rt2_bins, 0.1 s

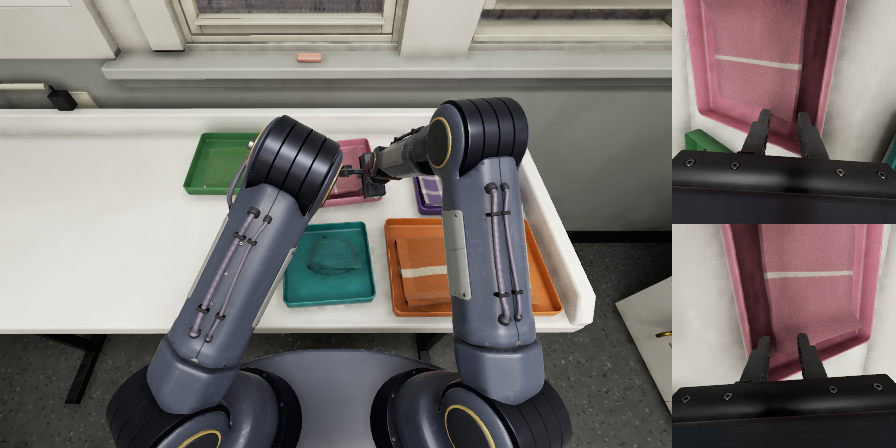R 646 -75 61, 50 18 -85, 85 12 52, 30. L 627 55 62, 52 -3 -85, -85 -12 -52, 30. Base. Head 0 56. Camera 45 -1 749, 56 0 -83, 0 -100 0

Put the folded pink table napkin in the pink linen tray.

0 127 128 131 128 128 128 186 127 128 131 128 128 128 185 128 128 128 128 128
